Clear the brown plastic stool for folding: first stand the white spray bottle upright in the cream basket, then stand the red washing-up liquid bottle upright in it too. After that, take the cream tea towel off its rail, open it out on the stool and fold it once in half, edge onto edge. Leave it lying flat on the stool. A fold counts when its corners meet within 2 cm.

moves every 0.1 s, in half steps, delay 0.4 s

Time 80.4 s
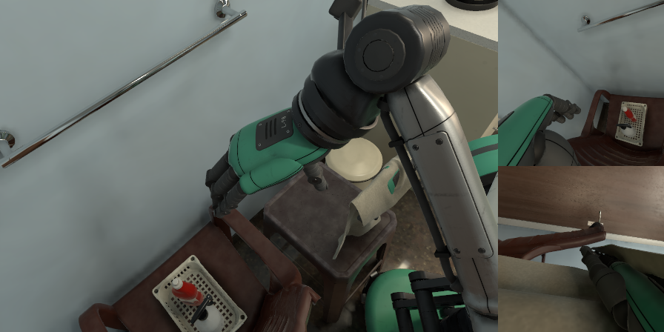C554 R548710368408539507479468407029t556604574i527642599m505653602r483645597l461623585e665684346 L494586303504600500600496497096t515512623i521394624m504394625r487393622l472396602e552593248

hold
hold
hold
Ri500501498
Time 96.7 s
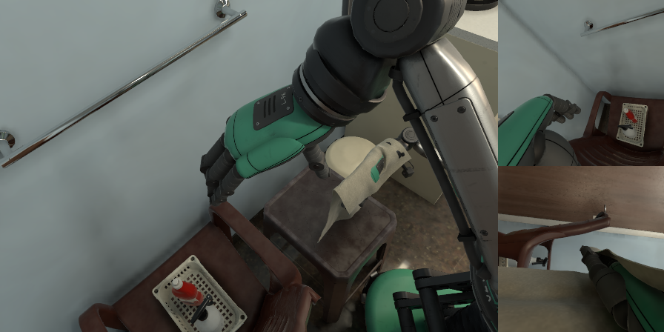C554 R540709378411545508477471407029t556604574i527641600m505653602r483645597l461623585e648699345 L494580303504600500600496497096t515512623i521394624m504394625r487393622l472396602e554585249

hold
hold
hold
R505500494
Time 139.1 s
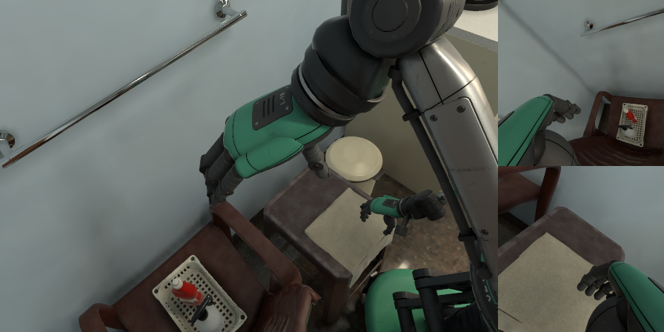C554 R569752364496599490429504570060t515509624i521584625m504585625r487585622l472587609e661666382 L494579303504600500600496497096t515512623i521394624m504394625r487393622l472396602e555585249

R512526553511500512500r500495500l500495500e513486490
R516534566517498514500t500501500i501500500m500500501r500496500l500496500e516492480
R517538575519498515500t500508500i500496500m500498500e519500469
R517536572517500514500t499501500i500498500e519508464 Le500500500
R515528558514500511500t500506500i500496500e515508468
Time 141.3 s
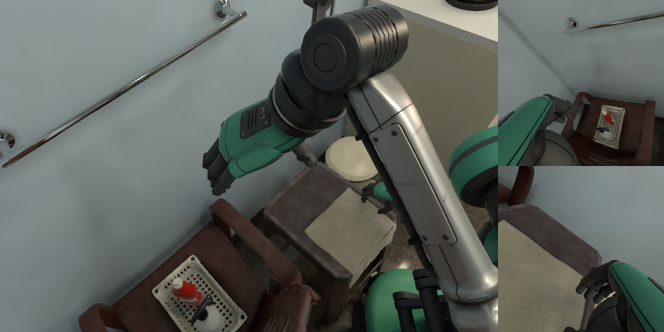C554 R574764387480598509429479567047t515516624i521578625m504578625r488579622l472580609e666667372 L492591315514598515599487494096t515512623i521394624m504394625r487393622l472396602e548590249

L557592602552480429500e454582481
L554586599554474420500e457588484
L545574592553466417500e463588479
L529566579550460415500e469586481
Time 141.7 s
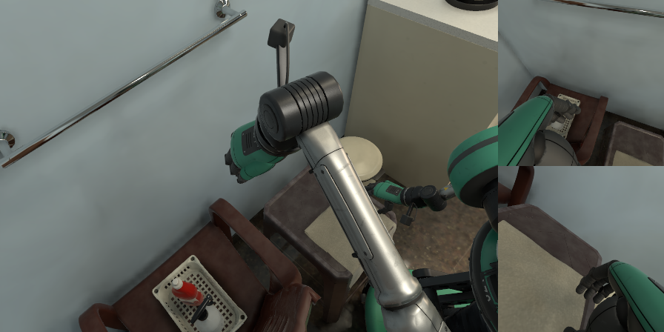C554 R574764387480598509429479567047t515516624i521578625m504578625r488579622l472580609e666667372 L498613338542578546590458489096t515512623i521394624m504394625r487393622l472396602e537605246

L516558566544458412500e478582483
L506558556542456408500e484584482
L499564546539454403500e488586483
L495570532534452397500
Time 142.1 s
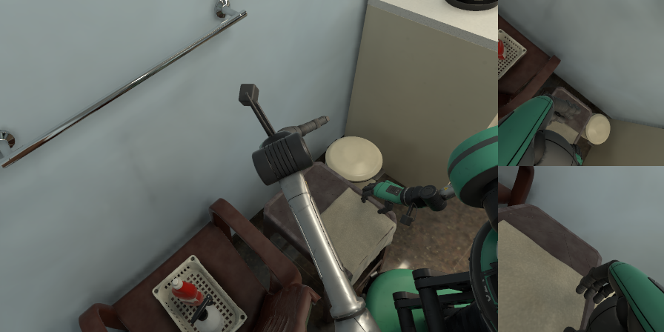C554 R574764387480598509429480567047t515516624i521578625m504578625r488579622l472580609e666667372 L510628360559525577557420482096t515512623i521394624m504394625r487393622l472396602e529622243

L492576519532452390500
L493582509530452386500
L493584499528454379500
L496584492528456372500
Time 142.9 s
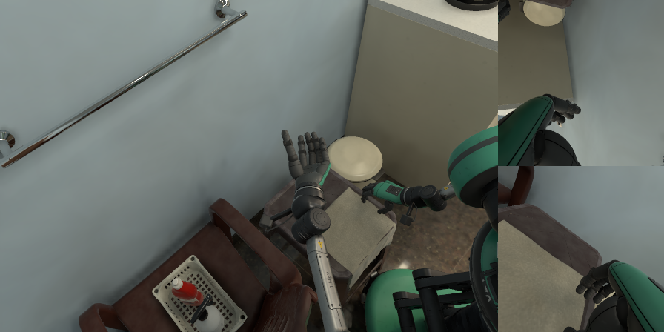C554 R574764387480598509429479567047t515516624i521578625m504578625r488579622l472580609e666667372 L507654373463457582448436443096t515512623i521394624m504394625r487393622l472396602e528656237

L541600468524458373500e525556497
L553598466519458383500e527552498
L561594465515458392500e526546500
L569588465509458402500e524542502
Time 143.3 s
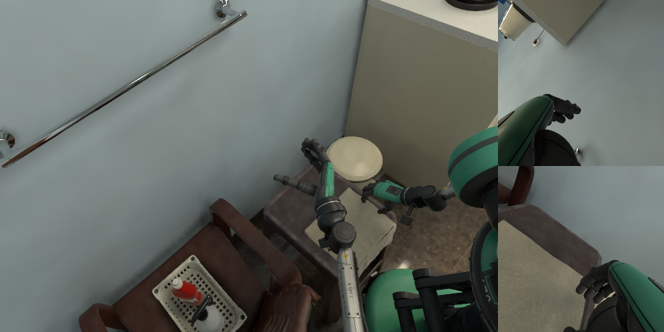C554 R574764387480598509429479567047t515516624i521578625m504578625r488579622l472580609e666667372 L507674367419508557443510418096t515512623i521394624m504394625r487393622l472396602e533670235

L571578465506460413500e523536500
L573566466503464423500e523532500
L569554465500468433500e520526501
L563544469498472445500e517522501
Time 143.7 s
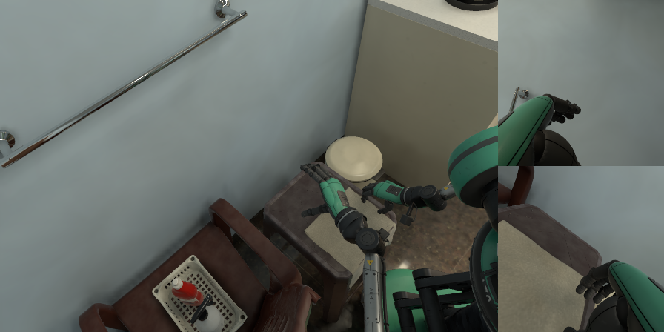C554 R574764387480598509429479567047t515516624i521578625m504578625r488579622l472580609e666667372 L519697359436567538497547412096t515512623i521394624m504394625r487393622l472396602e538680235

L554536474498476455500e514518501
L543526478496480463500e512514502
L532518482496484473500e509510502
L522510489497490485500
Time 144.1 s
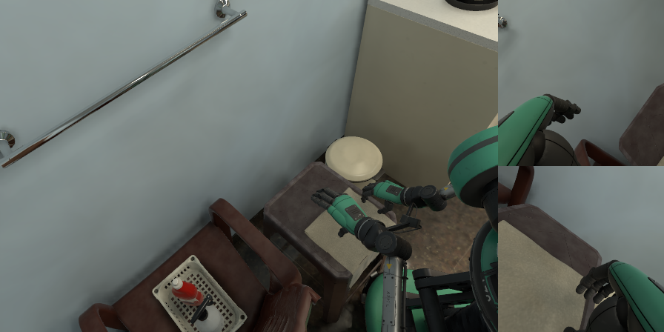C554 R574764387480598509429479567047t515516624i521578625m504578625r488579622l472580609e666667372 L535711351472592526542537417096t515512623i521394624m504394625r487393622l472396602e543686234

L511506496498496493500
hold
hold
hold
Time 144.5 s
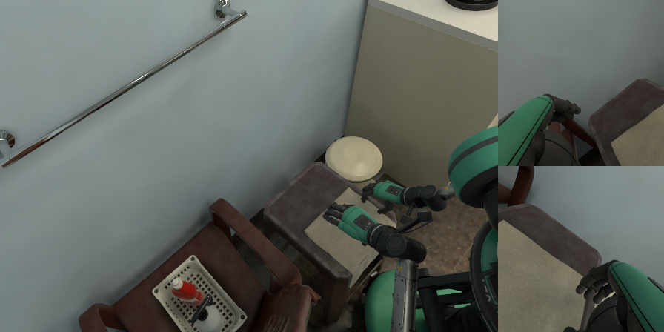C554 R574764387480598509429479567047t515516624i521578625m504578625r488579622l472580609e666667372 L544716347490597522559523423096t515512623i521394624m504394625r487393622l472396602e545688234

L499508502t500495501i500505501m500506500r500506500l500504502
L498522503t500489501i500511501m500511500r500511500l500508504
L495540506t500489501i500512501m500512500r500512500l500508504
L490556510t500488500i500512500m500512500r500512500
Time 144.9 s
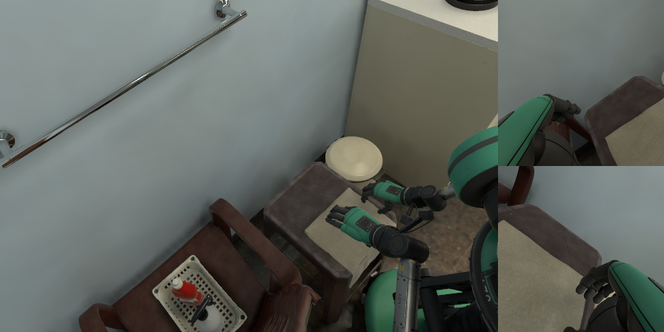C554 R574764387480598509429479567047t515516624i521578625m504578625r488579622l472580609e666667372 L545717346492598520561521424096t515512623i521394624m504394625r487393622l472396602e545689235

L487574513t500488500i500511500m500512500r500512500l501506503e513514503
L487588513t500488500i500511500m500512500r500512500l501510503e516516505
L486592514t500493500i500506500r500507500e521520509
L486594514t500490500i500504500m500502500r500505500l500509501e524522514
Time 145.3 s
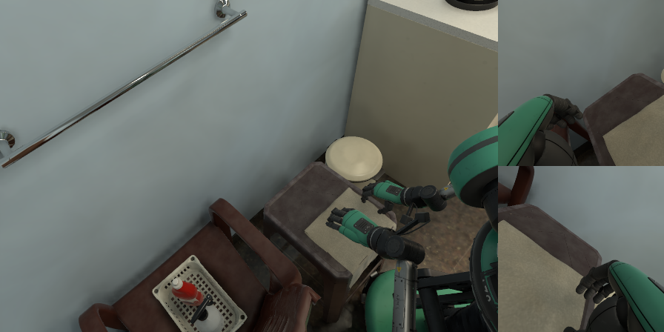C554 R574764387480598509429479567047t515516624i521578625m504578625r488579622l472580609e666667372 L544723347492598520561521424080t515501624i521406626m504405625r488405622l472403606e546690234

L486594514t500499500m500502500r500502500l500502500e523520519
L486592514t500497500i500504500m500504500r500504500l500504500e524518522
L489580514t500491499i500506500l500503500e523516523
L491568511t501476495i500513498m500507498
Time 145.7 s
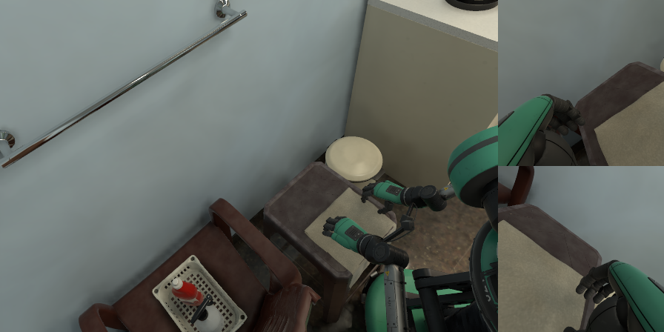C554 R574764387480598509429479567047t515516624i521578625m504578625r488579622l472580609e666667372 L541743351493598520561520424055t515488624i521418626m504418625r488418622l473415609e551695237

L494548508t500499500i500502500m500501500
L495530503t500508501i500497500
L496514502
hold
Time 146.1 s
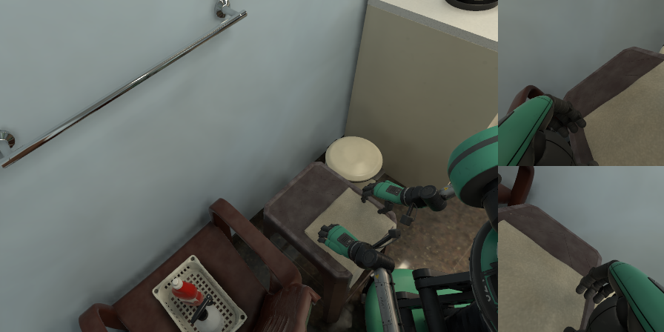C554 R574764387480598509429479567047t515516624i521578625m504578625r488579622l472580609e666667372 L539759353493598520561521424044t515481624i521423626m504422625r488421622l473419609e554697240

L500500500
hold
R500502500 L501502498
R499510502 L503512500
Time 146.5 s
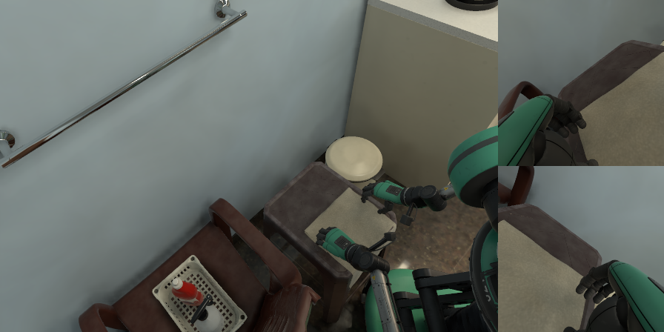C554 R574764387480598509429479567047t515516624i521578625m504578625r488579622l472580609e666667372 L538764354492598521561521424047t515484624i521423625m504422625r488422622l473419609e557699243

R497520500 L504524501
R497526500 L506530502
R498528499 L507530501e528518507
R501522498 L506524499e530520504
R501516498 L504518498e524516502
R505508497 L505508494e518510497
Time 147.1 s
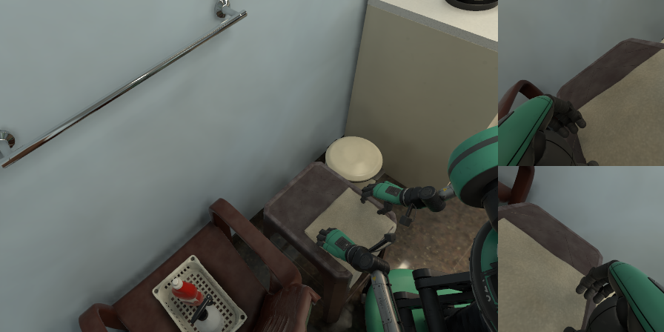C554 R574766388480598509429479567047t515516624i521578625m504578625r488579622l472580609e666669371 L539767354492598521561521424047t515484624i521423625m504422625r488422622l473419609e559700244

R509502492 L509504489e519510489
R514500486 L512504484e515510484
R517500482 L517504482
R519498482 L519504479t499503500
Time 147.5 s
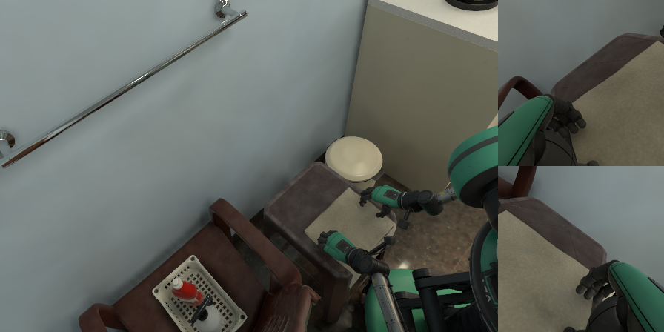C554 R574771387480598509429479567047t515516624i521578625m504578625r488579622l472580609e664672369 L540772354492598521561521424046t515484624i521423625m504422625r488422622l473419609e564703244

R519498482 L519504479t499504500
R517500485 L518504481t499505501
R513500487e505494494 L515504484
L510504490t500505501
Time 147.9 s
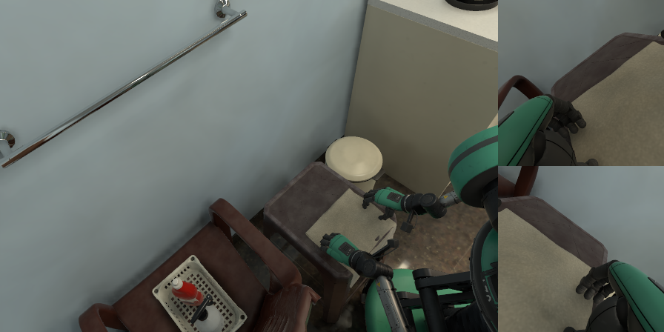C554 R577772384480598509429479567047t515516624i521578625m504578625r488579622l472580609e667671366 L543772352492597521561521424044t515482624i521423625m504422625r488422622l473419609e567705240

R502500497
Lt500506500
hold
Lt500501500i500502500m500503500r500503500l500502500
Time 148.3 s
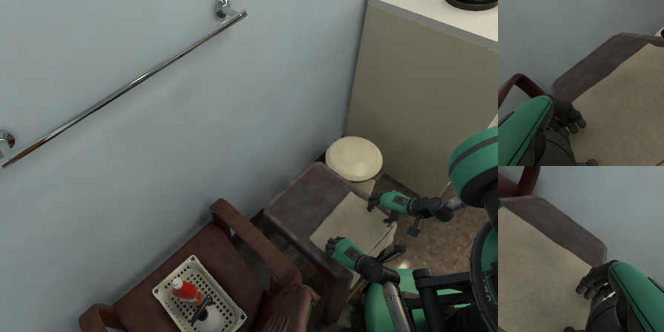C554 R580771381480598509429479567047t515516624i521578625m504578625r488579622l472580609e668670364 L546772348492597521561521424045t515482624i521423625m504422625r488422622l473419609e568706237

R499498502498500499500 Lt501496500m500501500r500506500l500506500
R495496503497500498500 L500506497498500499500t501486498i500507499m500503499l500506500
R492498507495500493500 L498506499495500496500t500499500i500501500m500501500r500502500l500502500
R494504508492500491500 L497506500492500494500t501491498i500506499m500505499r500504500l500504500
R495510506490500490500 L499504502489500491500t499507501i500498500m500501500r500498500l500498500
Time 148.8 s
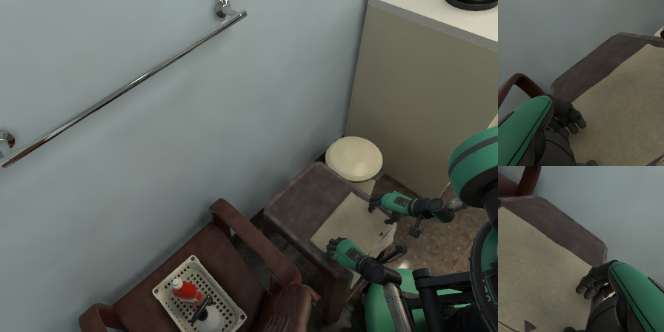C554 R580772381480598509429480567047t515516624i521578625m504578625r488579622l472580609e668670364 L546772348492598521561521424045t515483624i521423625m504424625r488423622l473420609e568706237

R498512503490500490500 L499506502487500490500t499507501
Lt499510502i500497501m500498501
R500504500t500502500i500497500m500497500r500497500l500497500 Lt500502502i500501501m500502501r500504500l500503500
Rt500504500i500495500m500495500r500495500l500495500 Lt500498501i500504501m500504501
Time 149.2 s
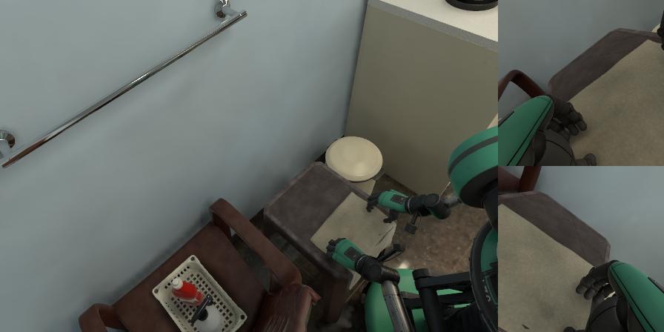C554 R579772382485599504428486568047t515516624i521578625m504578625r488579622l472580609e666669369 L546773348496598517562516423031t516474623i521428625m504427625r488428622l473426609e567706238

Ri500495500m500495500r500495500 Lt500496500i500505500m500505500r500505500l500504500
R500502500502500501500t500504500i500495500m500495500r500495500l500495500 L500506497502500501500t500495500i500506500m500506500r500505500l500504500
Rt500504500i500495500m500495500r500495500l500495500 L500506497503500502500t500495500i500506500m500506500r500505500l500504500
R500502500503500502500i500495500m500495500r500495500l500495500 L500506497505500504500i500506500m500506500r500505500l500505500
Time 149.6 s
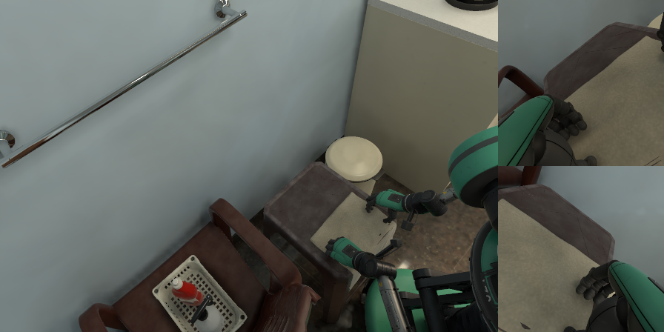C554 R579773382488599500428491569045t515516624i521576625m504576625r488577622l472579609e664669374 L546773348499599512562510423036t515477624i521427626m504427626r488428622l473425609e565704241

Rt500503500i500495500m500495500r500495500l501495500 Lt500496500i500506500m500506500r500505500l500505500
R500502500505500504500t500503500i500495500m500495500r500495500l501495500 L501506498503500505500t500496500i500506500m500506500r500505500l500506500
R500504500t500504500i500495500m500495500r500495500l500495500 L500506500503500505500i500506500m500506500r500505500l500506500
R501504498503500505500i500495500m500495500r500495500l500495500 L501506498506500505500t500497500i500507499m500506499r500505500l500506500
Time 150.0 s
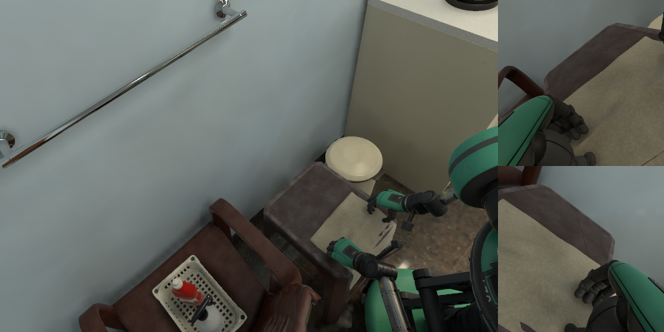C554 R579773382488599501428490569033t515521624i521569625m504569625r488570622l472572609e664669373 L546773348498599514562512423022t515472624i521435626m504435626r488435622l472431610e565705240

R500504500503500505500t500503500i500495500m500495500r500495500l500495500 L500506497508500506500t500497500i500507499m500506499r500505500l500506500
R500504500505500507500t500503501i500494500m500495500r500495500l500495500 L500506497509500507500t500497501i500506500m500506500r500505500l500506500
R500504500506500505500t500503501i500494500m500495500r500495500l500495500 L498506499509500507500t500497500i500504500r500506500l500506500
R500504500507500508500t499504501i500494500m500495500r500495500l500495500 L500506497506498505500t500497501i500505500m500505500r500506500l500506500
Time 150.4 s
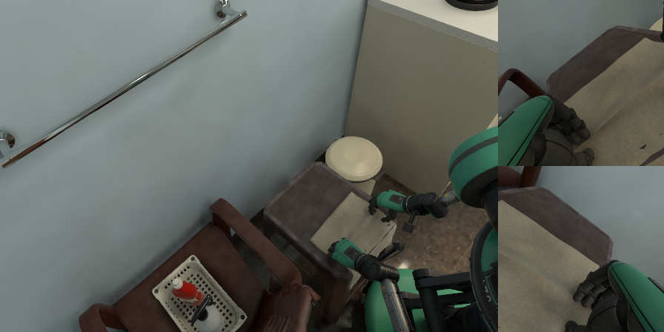C554 R579773382486599503428487568024t515525624i521563626m504563625r488564622l472565609e665670371 L546773348496599517562516423010t515467624i521442626m504442626r488441622l472438610e567705239

R500504500508500509500t499505500i500494500m500495500r500495500l500494500 L500506497503500505500t499497500i500505499m500506499r500506500l501506500
R502506501508500509500t499505500i500494500m500495500r500495500l500494500 Lt499497501i500505499r500505500l501506500
Rt499505500i500494499m500495500r500495500l500494500 Lt499496501
R500504500503500502500t500504500i500494498m500495500r500495500l500494500 Lt499495500m500502500
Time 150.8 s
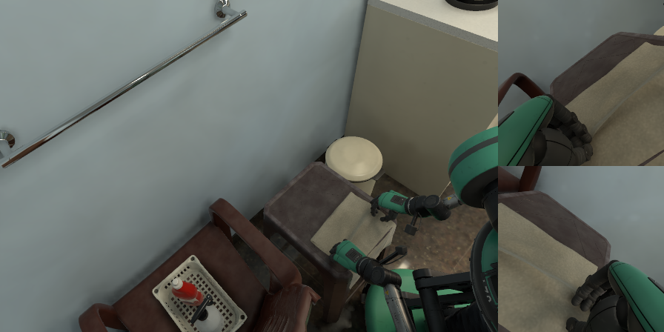C554 R579773382482598507429482568013t516529624i521556626m504557625r488558622l472559609e667671366 L546773348492597522561523424000t516461624i521448626m504448626r488448622l472446610e569707237

Rt499504501m500495500r500495500 Lt500494499
R499504502502500501500t500504500m500496499r500495500 Lt501485494i499510496m500504498
Rt500505500m500497500 L498506499500498500500t503471485i498518492m501508495
Rt500506500 Lt505461477i496524488m501511493
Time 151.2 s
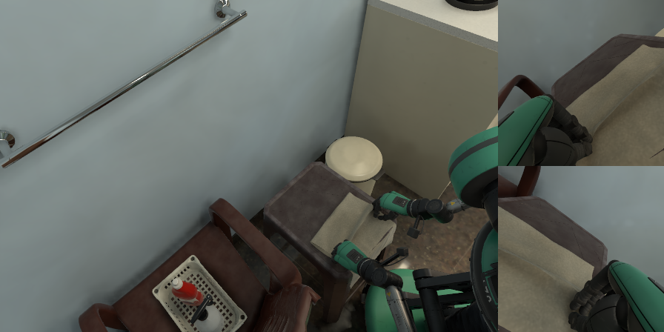C554 R579773382478597510429477567000t516536624i521550625m504551626r487552622l472553610e668672361 L546773348490597523560524424000t515459625i522449626m504452625r488452622l473451610e570707236

Rm500499500 Lt505464478
Rt500506499 Li497525487
Ri499499500 Li496525488
Rt501518492i499491496m501494496
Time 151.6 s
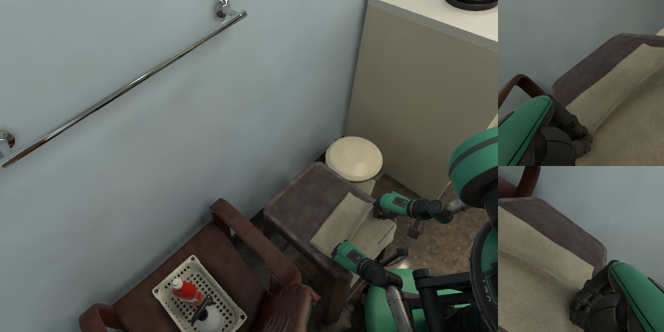C554 R579773382478597511429476567000t515540625i521550625m504547626r487547622l472549609e668672360 L546773348490597523561524425000t515453623i521448626m505454624r488453622l473452610e570707236

Rt503531484i498482492m501490494
R500502500t505538477i498477488m501488493
Rt505535479i497477489
Rm500490494
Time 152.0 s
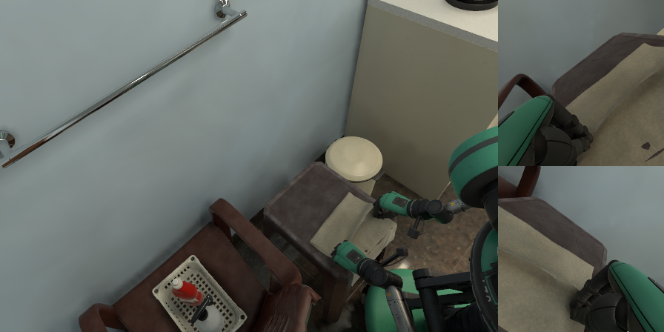C554 R579773382478597511429476567000t515543625i521552626m504547626r487547622l472549609e668672360 L546773348490597523561524425000t515453623i522449626m506454625r488453622l473452610e570707236

hold
hold
hold
hold
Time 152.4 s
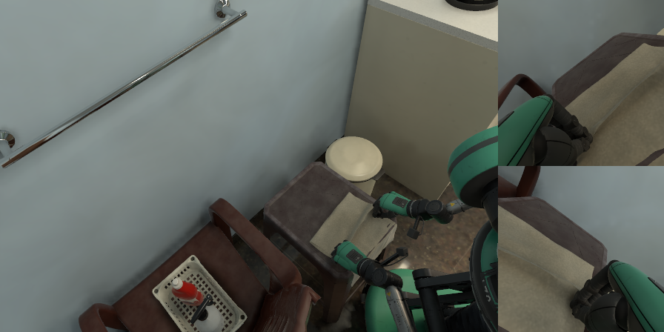C554 R579773382478597511429476567000t515547623i522552626m505546625r487547622l472549609e668673360 L546773348490597523561524425000t515453623i522449626m506454624r488453622l473452610e570707236

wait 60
R500490500 L500492500
R500480500t506531481i497479489m502492495r500501500 L500482500t505467480i496524488l500499500
R499478502498500499500t504518490i498489494m501500498r499508501l498506501 L499478502498500499500t503480489i498513494m499501498r499493501l498493501
R498484503t501490501i499508500m500517502r499519501l498516502 L499484502497498498500t500509500i500491501m499484502r499481501l497484501e486492502
R495492503498498496500t501471502i501521500m499525502r500527500l499524500 L499492502495498496500t500525501i499480500m500473501r500472500l499473500
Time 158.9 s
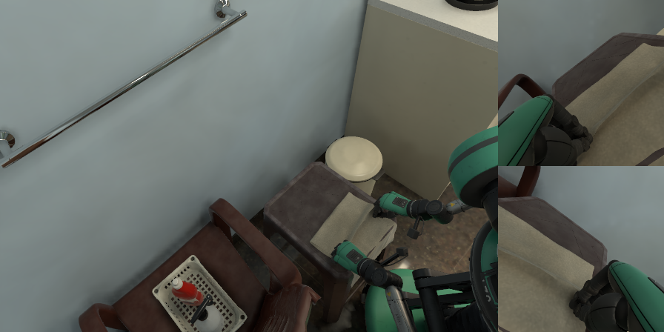C554 R579773382478597511429476567000t514548622i522552626m503545624r487547622l472549609e668672360 L546773348490597523561524425000t515453623i522449626m506454625r488453622l473452610e570707236

R495498503497496495500t500469503m499524502r500521499l502523499 L498496503495498496500t500525502i499480500m499474501l501480499
R495498503495496493500t499476501i500517500m501514500r501511499 L498498503495496496500t500524502i499484499r501489499
R495498503497496495500t500490500i499508499m501510499r501505499l502507499 L499498502495496496500i499491499m499493500r500495499l502493499
R495500503497496495500m501506500 L499498502495496496500
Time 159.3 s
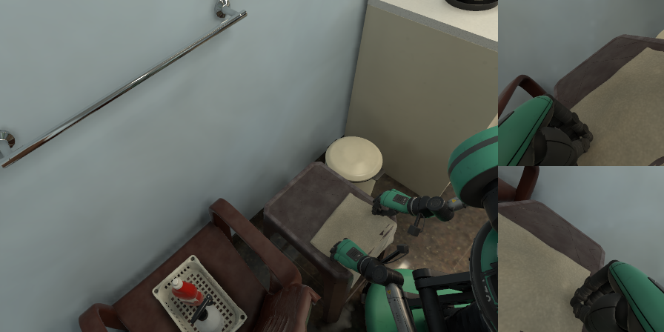C554 R579769382478597510429477567000t515547622i522557626m504553624r486559623l470560611e669670361 L546770348491597521562522425000t516454622i523445626m505446625r487441623l470441611e568707236

R495500503497496495500r500502500 L497498500495496496500
R495498506497498495500 L497500500495496496500l500499500
R495498506497498495500 L496500502495498496500
R495500503497496495500 L498498503495498496500
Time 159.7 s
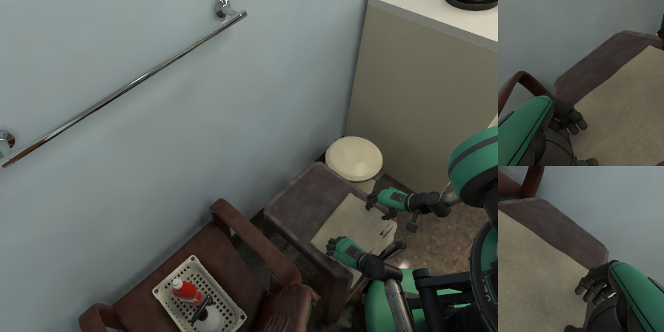C554 R578769383483598507426483565044t515517624i521577625m504576625r488576621l473579609e667668369 L546769348493598517564517426044t515483625i521424625m504424626r487423622l473421609e567706238

R495500503497496495500 L499498502495496496500
R495500503497496495500 L499498502494496495500
R495498503497498495500 L499498502494496495500
R495498506497498495500 L496498502495496496500
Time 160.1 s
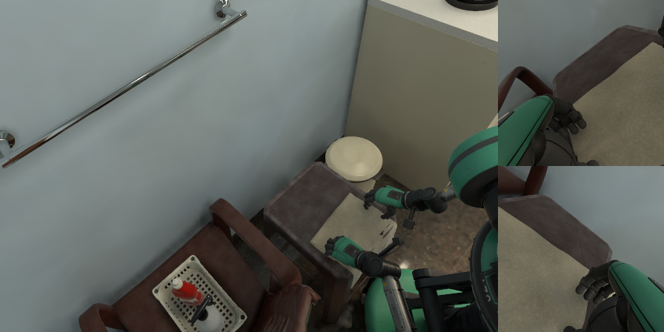C554 R577769384486599504424487564045t515517624i521577625m504577626r487577622l473579609e665667375 L545769348496599514566513426045t515483625i521423625m504423626r487422622l473420609e567705240

R495500506497496495500 L499500502495498496500
R498506503497496495500 L497504500497498498500
R499510502 L499508502497498498500
R497514500 L500514500
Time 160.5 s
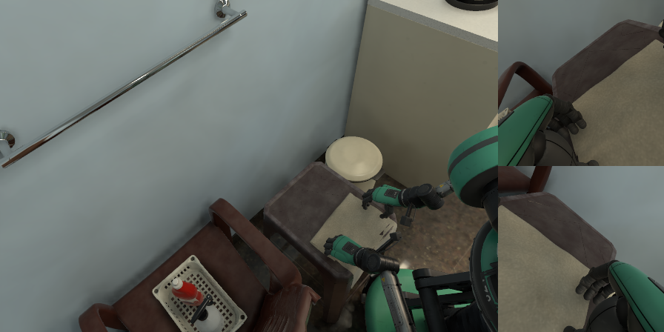C554 R576769385490599501422491563045t515517624i521577625m504577626r487577622l473579609e662666380 L545769348498600510569508428045t515483625i521423625m504423626r487422622l473420609e566705242

R498516499 L500518500
R500516500 L500518500
R501514498 L500514500
R500510500 L501508498
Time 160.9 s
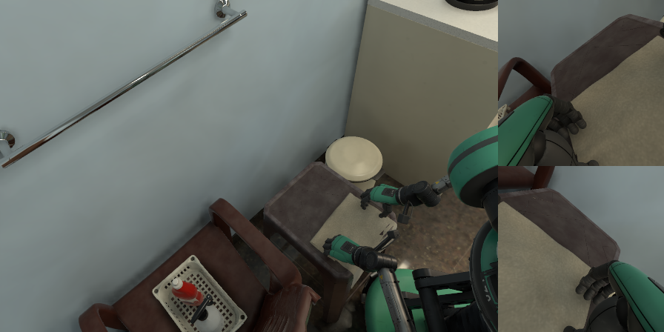C554 R575771386492600499421494561045t515517624i521577625m504577626r487577622l473579609e660666383 L544771349500600507570505429045t515483625i521423625m504423626r487422622l473420609e566705244

hold
hold
Lt500500499
Rt500503500i500498500m500497500r500497500l500498500 Lt500496500i500503500m500503500r500503500l500502500
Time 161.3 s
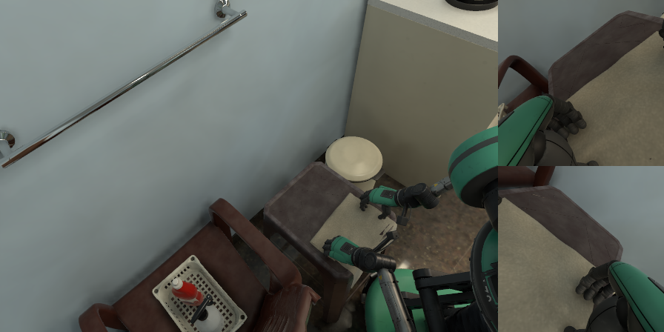C554 R575773385492600499421494561045t515517624i521577625m504577626r487577622l473579609e660668382 L544773349500600507570505429045t515484625i521423625m504423626r487422622l473420609e567705245

Rt500505500i500495500m500495500r500495500l500496500 Lt500495500i500505500m500506500r500505500l500504500
Rm500495500r500495500l500496500 L498508499i500505500
Ri500496500m500495500r500495500l500496500 Lt501495500i500505500m500506500r500505500l500504500
Ri500496500m500495500r500495500l500496500 Lt501495500i500505500m500506500r500505500l500504500
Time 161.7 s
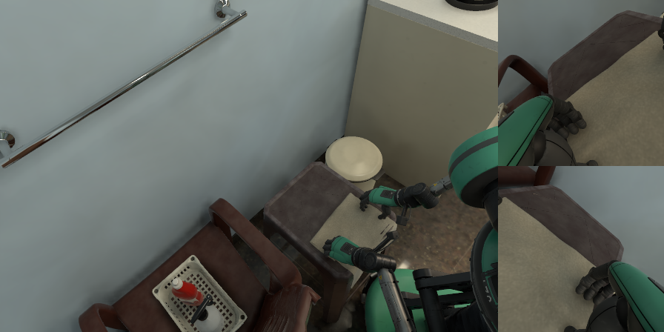C554 R575773385493600499421495561045t515517624i521577625m504577626r487577622l473579609e659668383 L545773349500600507570505429045t515483624i521423625m504423626r487422622l473420609e567705245

Rt500504500i500496500m500495500r500495500l500496500 Li500505500m500506500r500505500l500504500
R500508503t501500500i500496500m500495500r500495500l500495500 Lt501495500i500505500m500506500r500505500l500505500
Ri500496500m500495500r500495500l500495500 Lt500495500i500505500m500506500r500505500l500505500
Ri500496500m500495500r500495500l500495500 Lt500495500i500505500m500506500r500505500l500505500
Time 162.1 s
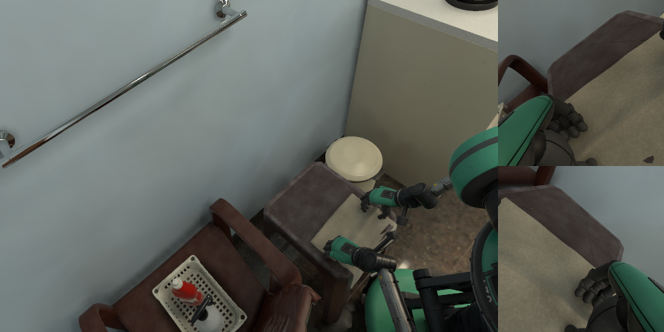C554 R575773385493600499421495561038t515519624i521572625m504571625r487571622l473574609e659668383 L545773349500600507570505429035t514480624i521430625m504431626r487428622l473425609e567705245

Ri500496500m500495500r500495500l500495500 Lt500495500i500505500m500506500r500505500l500505500
Ri500496500m500495500r500495500l500495500 Lt500495500i500506500m500506500r500505500l500505500
Ri500496500m500495500r500495500l500495500 Lt500495500i500506500m500506500r500505500l500506500
Ri500495500m500495500r500495500l500494500 Lt500495500i500506500m500506500r500505500l500506500
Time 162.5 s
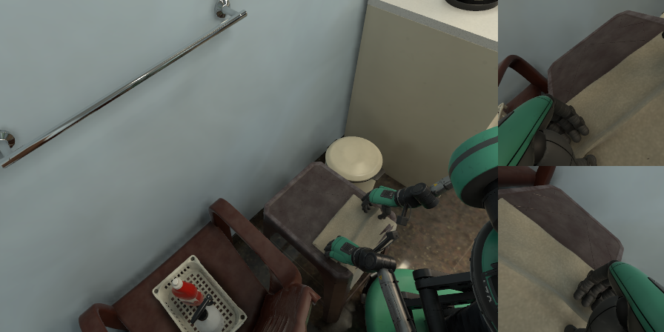C554 R575773385493600499421495561032t515518624i521567625m504564625r487564622l472568609e659668383 L545773349500600507570505429024t515476624i521436626m504438626r487435622l472431609e567705245

Ri500495500m500496500r500495500l500494500 Lt500495500i500506500m500506500r500505500l500506500
Ri500495500m500496500r500495500l500494500 Lt500494500i500506500m500505500r500505500l500506500
Ri500495500m500496500r500495500l500494500 Lt500494500i500506499m500505500r500505500l500506500
Ri500495500m500496500r500494500l500494500 Lt500494500i500506498r500506500l500506500
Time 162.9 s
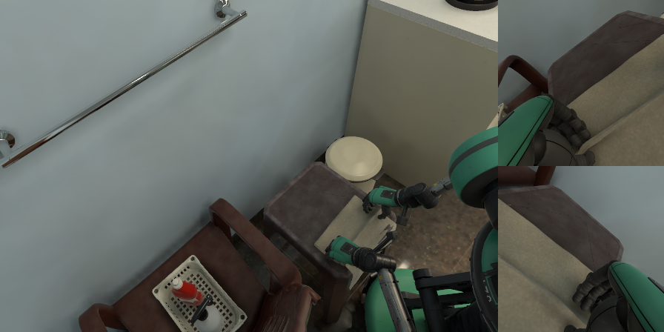C554 R575773385492600499421495561027t515518624i521562625m504558625r487558622l472562609e659668383 L545773349500600508570505429012t515471624i521443626m504446626r487441622l472438609e567705245

Ri500495500m500496501r500494500l500494500 Lt500493500r500506500l501506500
Ri500495500m500496501 Lt501490497i500503499m500502499r500505500
Ri500495499m500496500 Lt503475491i498511496m501506497
Rt500505500i500495499m500499500 Lt505463481i497519491m501510494
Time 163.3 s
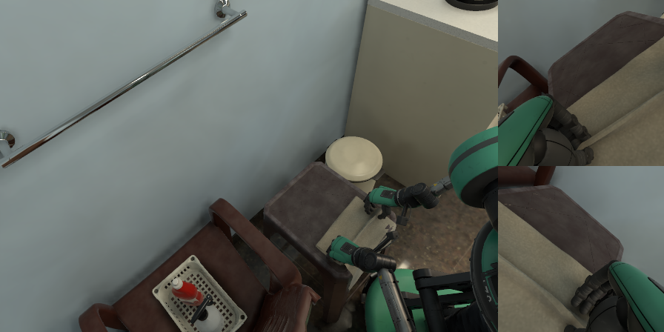C554 R575773385492600499421495561020t515518624i521555626m504552625r487551622l472553610e659668383 L545773349500600508570506429000t514466625i521451625m504452626r487448622l472446610e567705245

Rt501521497i499492497m500498499 Lt506459478i498522489m501511494
Rt503535491i498486494m500495497
Rt504542484i497481490m501490495 Ll500501500
Rt504534485i498482490m501491496 Li498521489
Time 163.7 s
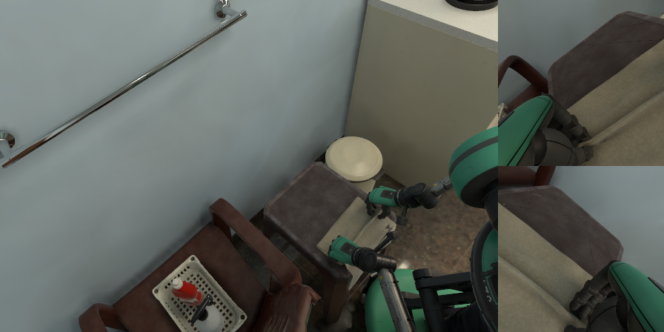C554 R575773385492600499421494561015t515518624i521549625m504547624r487547622l472549610e659668383 L545773349500600508570506429000t514464625i520451625m505453625r487453622l473450610e567705245

Rt504534484i497481489
Rt504535484 L498508496502500501500
R502506501502500501500
Ri497480489
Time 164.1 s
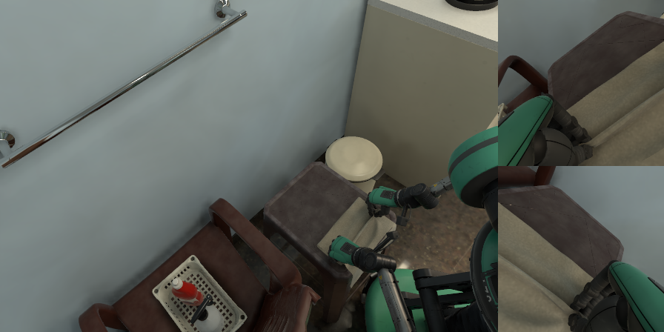C554 R575773385492600499421494561000t516533623i521546624m504544623r487547622l472549610e659668382 L545773349500600508570506429000t514463625i521452625m504454625r487453622l473451610e567705245

R502506501502500501500 L500508497500500503500
R500506503500500503500t504534483
R503506502502502504500 L500508497502500504500
R503506502503500505500
